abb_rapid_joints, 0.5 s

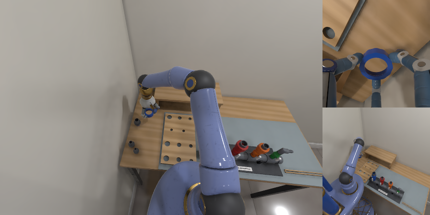R joints -9 59 37 79 -39 56 -40, 533 288 122, 0 0 -100, -10 99 0, 51, tips 0 -34 146, 30 16 146, -28 17 145. Torso joints 584. Base. Camera 15 158 842, 61 6 -79, 10 -100 0
MoveAbsJ [-9.0,58.8,37.4,79.2,-39.1,55.5,-40.4], vmax, fine, tool0;
g_MoveTo 51.1;
Set_thumb [0.0,-34.2,145.5];
Set_index [29.6,16.1,145.6];
Set_middle [-28.3,16.5,145.5];
Set_torso [584.4];
Set_base [0.0,0.0,0.0];

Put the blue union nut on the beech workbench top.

MoveAbsJ [-23.4,77.6,31.6,47.7,-36.0,61.3,-27.5], vmax, fine, tool0;
g_MoveTo 36.5;
Set_thumb [0.0,-7.2,134.5];
Set_index [-2.2,-4.2,127.6];
Set_middle [2.1,-1.9,128.5];
Set_base [0.1,0.1,0.0];
